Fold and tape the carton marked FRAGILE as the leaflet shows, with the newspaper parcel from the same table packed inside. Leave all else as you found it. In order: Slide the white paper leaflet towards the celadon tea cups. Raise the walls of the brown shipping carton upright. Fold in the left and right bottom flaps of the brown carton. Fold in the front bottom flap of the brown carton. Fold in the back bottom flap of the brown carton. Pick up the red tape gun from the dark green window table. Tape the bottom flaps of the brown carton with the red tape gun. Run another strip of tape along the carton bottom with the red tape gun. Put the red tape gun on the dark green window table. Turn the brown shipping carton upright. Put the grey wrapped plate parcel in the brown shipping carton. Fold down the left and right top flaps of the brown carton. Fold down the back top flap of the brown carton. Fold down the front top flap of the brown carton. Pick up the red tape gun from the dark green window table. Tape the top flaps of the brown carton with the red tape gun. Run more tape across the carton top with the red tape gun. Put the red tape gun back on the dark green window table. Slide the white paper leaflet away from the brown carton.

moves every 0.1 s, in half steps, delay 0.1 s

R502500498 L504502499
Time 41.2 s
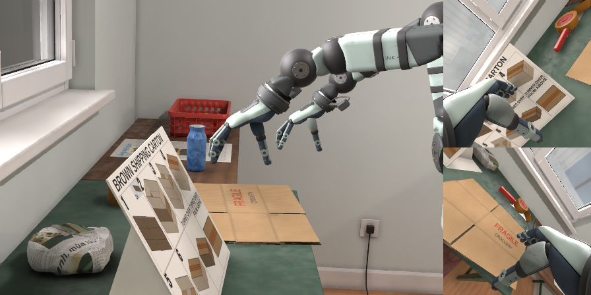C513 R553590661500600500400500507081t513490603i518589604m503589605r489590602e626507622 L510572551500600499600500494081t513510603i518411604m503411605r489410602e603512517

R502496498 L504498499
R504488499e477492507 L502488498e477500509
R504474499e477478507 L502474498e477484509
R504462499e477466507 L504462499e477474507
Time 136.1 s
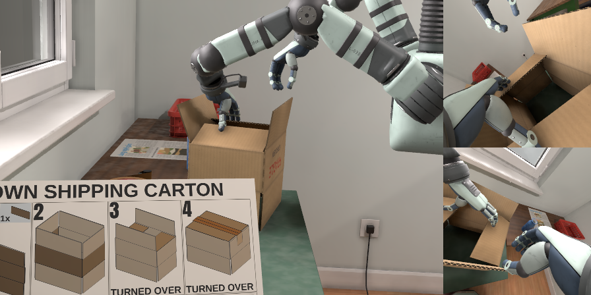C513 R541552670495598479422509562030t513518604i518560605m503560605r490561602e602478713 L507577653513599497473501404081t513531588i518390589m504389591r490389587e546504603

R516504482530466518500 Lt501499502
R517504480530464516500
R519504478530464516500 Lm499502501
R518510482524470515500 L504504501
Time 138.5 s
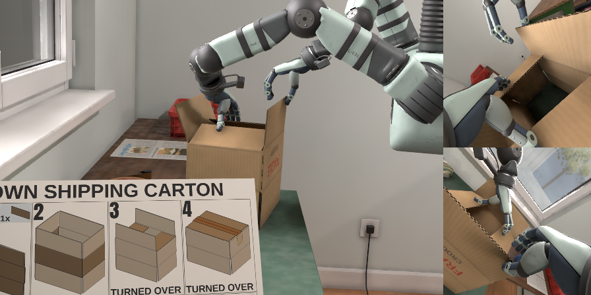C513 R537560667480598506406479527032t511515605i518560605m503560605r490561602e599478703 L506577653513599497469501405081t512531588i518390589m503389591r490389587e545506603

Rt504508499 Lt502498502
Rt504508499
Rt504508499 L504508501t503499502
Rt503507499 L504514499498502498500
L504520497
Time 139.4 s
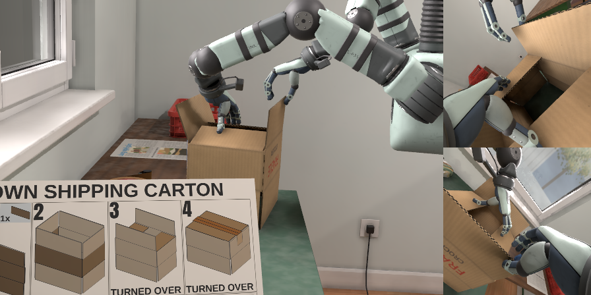C513 R538560668480598506406479527030t513518605i518560605m503560605r490561602e599478703 L506579653513599496467500406081t515532588i518390589m504389591r490389587e544508604

hold
L503518494502500498500t499498502
hold
hold
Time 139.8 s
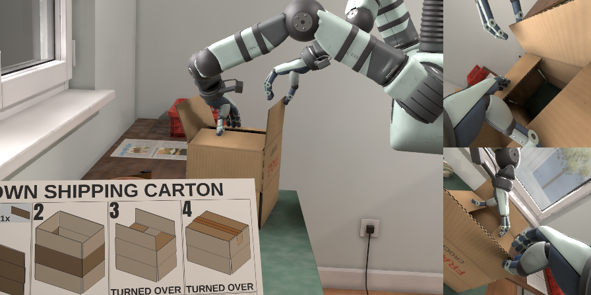C513 R538560668480598506406479527029t513519605i518560605m503560605r490561602e598478703 L506581653512599495466499406081t515532588i518390589m504389590r490389587e544508604

L502516496t499497503
R500500502 L502516496502500496500
R499502504 L504516499502504496500t498497503
R499502506t502505499 L504516499502506496500m500503502
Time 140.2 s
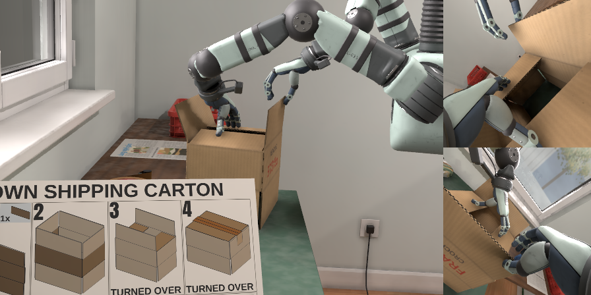C513 R538560668480598506406479527029t513519604i518560605m503560605r490561602e598478703 L506581653512599495465500406081t515532588i518390589m503389590r490389587e544509604

L502514500502506498500
R501500504t502504499 L502512500500508498500
R501500504t501503499 L504512501500508498500
R501502504 L504510502500508498500t497498502m502503502
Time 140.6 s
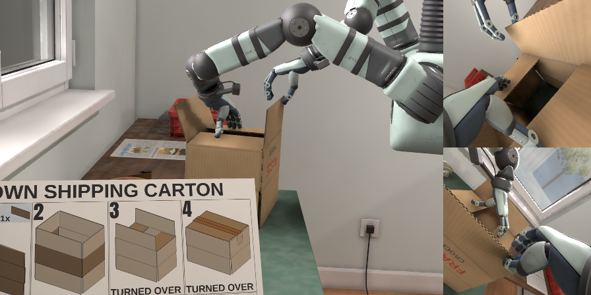C513 R537560668480598506406479527027t514521604i518560605m503560605r490561602e599478704 L506582653512599495461501408081t515531589i518390589m502389590r490389587e542511604

R501502506t500501500 L504508502500508498500
L504508502500506500500t496498502
L504508502500504500500m502503502
Rt500501500 L504506501
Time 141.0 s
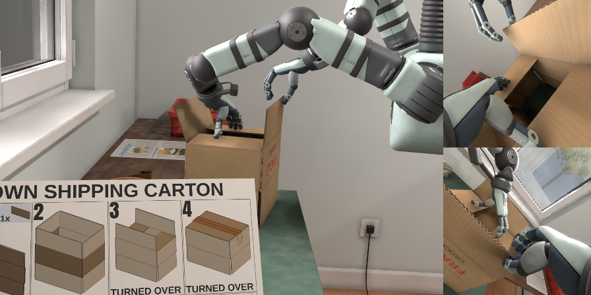C513 R537560669480598506406479527028t513520604i518560605m503560605r490561602e599478704 L506582654512599495458501409081t515531589i518390589m503389591r490389587e542512604

Rt500501500 Lt495498501
Rt500500501
hold
Lt496498501
Rt500500499
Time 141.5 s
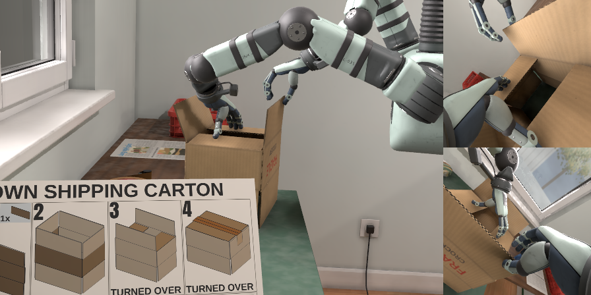C513 R537560669480598506406479527029t513518605i518560605m503560605r490561602e599478704 L506582653513599496458501409081t513531589i518390589m504389591r490389587e542513604

hold
R504502502
hold
R504500502 Lt498498501
hold
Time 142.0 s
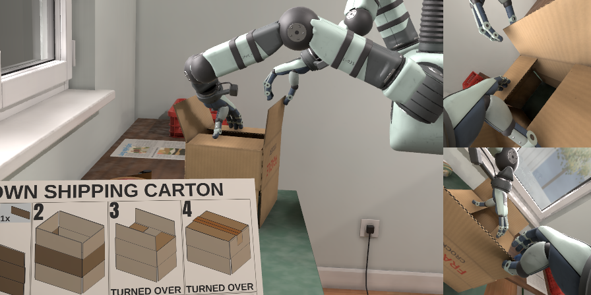C513 R538560669480598506406479527030t513517604i518560605m503560605r490561602e599478704 L506582654513599496458501409081t513531589i518390589m504389591r490389587e542513604

Rt500502500
Lt498499501m500504502
R507500505 L504510501t499499501
R515498510498498498500 L504514501
R521498513 L504516501
R521498511500498498500t500500501 L502518500
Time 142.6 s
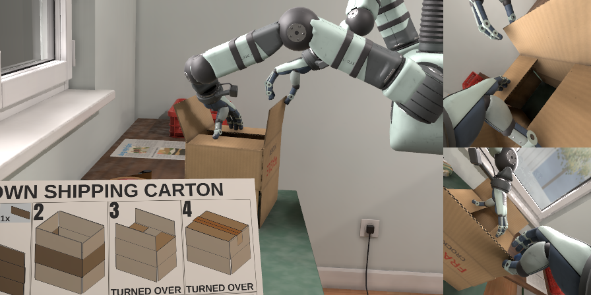C513 R539560670481598505406480526029t513519604i518560605m503560605r490561602e601478707 L507583654512599496457501410081t513531588i518390589m504390591r490389587e541513604

R515498506500498498500t500499500 L500514502500496498500t499499502m500503502
Rt500501500i500499500m500499500r500499500 L497510506500490498500
Rt500504500i500495500m500495500r500495500 L495506507500488498500
Rt500505500 L493504507502486498500
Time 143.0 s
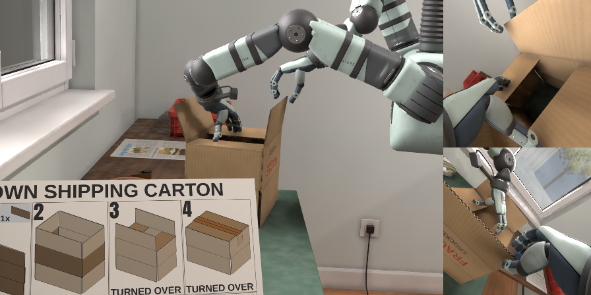C513 R542559671482598505405481525028t513519604i518560605m503560605r490561602e602477708 L506584654513599497461502408081t514531589i518390589m505390591r490389587e541513604

Rt500505500i500495500m500495500r500495500 L493504507502484500500m497501501
R501502504t500505500i500495500m500495500r500495500 L493504507502486500500
R489504507499500496500t500504500i500495500m500495500r500495500 L497504506500490498500
R470506510497500490500t500504500i500495500m500495500r500495500 Lt497499500
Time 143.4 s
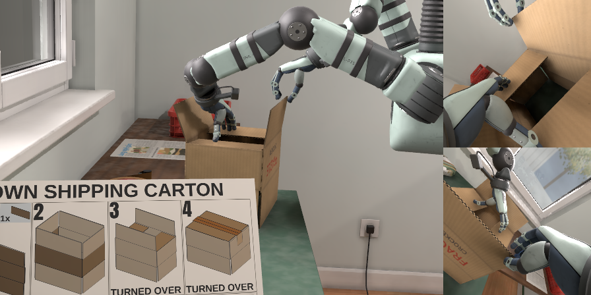C513 R541560671482598505405481525016t513525605i518553605m503553605r490554602e601478709 L504584655514599500471504404081t514531589i518390589m504390591r490389587e542512604

R462508513496500485500t499500500i500495500m500495500r500495500 Lm498501500
R462508515496500485500i500495500m500495500r500495500 L502506502500500500500
R476508511497500492500i500494500m500495500r500495500 Lm499500501
R491504505498500498500t501503499i500494500m500495500r500495500 Lm500500501
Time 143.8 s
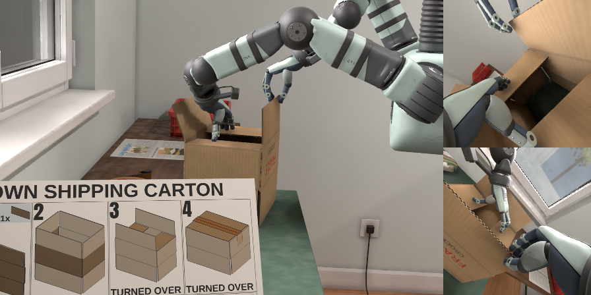C513 R534561673492600503404492526012t512522605i518547606m503547605r490548602e597481713 L503584656514599500472504404081t512531589i518390589m502390591r490389587e542512604

R500502502t501506499i500496500m500499500r500494500 Lt500499501
R502502502t502520494i499493496m500497498r500495500 Lt501499501m501500501
Rt504534485i498485491m500494495
R493504505500498500500t507542474i498480486m501489493 Lt502499501m502501500
